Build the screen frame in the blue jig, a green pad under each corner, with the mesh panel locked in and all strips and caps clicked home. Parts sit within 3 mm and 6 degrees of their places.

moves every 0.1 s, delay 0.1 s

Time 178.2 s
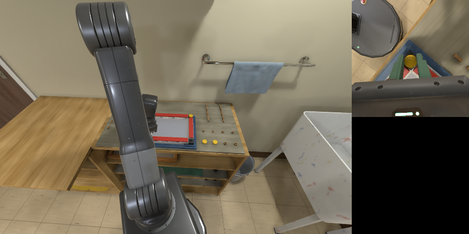C545 R460663368480597483434500575025e467522339

hold
hold
hold
hold
R501489500500500500504
R504478500
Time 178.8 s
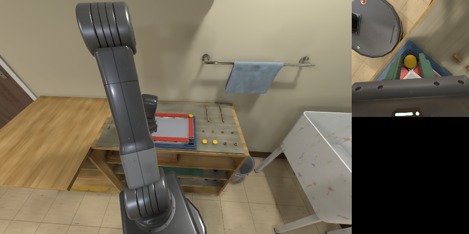C545 R460662368480596483434500575035e467522339

R517477498501496499500
R533482497502490499500
R550488498503483498500
R563493500503476497500
R568497500504471496500
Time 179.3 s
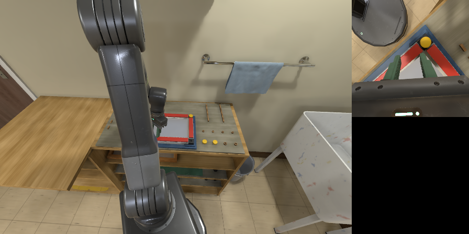C545 R477653368485597483421499561039e474517331

R568500500506467496500
R566501498507465496500
R564502496508464497500
R563501496508464498500
R562501496507466499500
